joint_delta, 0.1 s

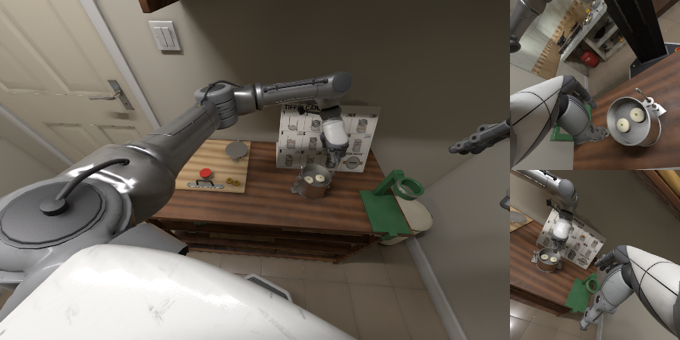R joints 58 82 -20 126 -92 89 -136, 463 -253 422, 0 0 -100, 97 25 0, 104, tips 9 -10 133, 25 112 135, 7 113 135, -11 113 131. L joints 75 29 -60 79 114 -82 -88, 626 -31 198, 12 -17 -98, 82 57 0, 27, tips 14 -21 134, 16 -81 135, 7 -47 80, -11 -44 71. Torso joints 727. Base. Head 25 51. Camera 125 30 659, 57 27 -78, 43 -90 0

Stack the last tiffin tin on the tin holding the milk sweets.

R503499499500500502501500t500500500i500500500r500500500 L486549499547503504519493t501495500i500505500m500500500r500500500 B500500500
